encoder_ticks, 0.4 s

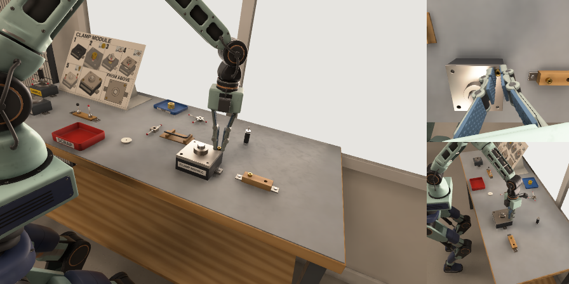R joints 5 37 -30 97 22 52 111, 491 -232 76, 0 0 -100, 42 -91 0, 11. Torso joints 304. Base. Camera -116 -554 468, 76 43 -49, 54 -83 11
2101,2472,1706,3149,2302,2639,3315,11,304,0,0,2048

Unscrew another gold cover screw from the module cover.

2208,2443,1853,3153,2192,2617,2764,0,303,0,0,2048
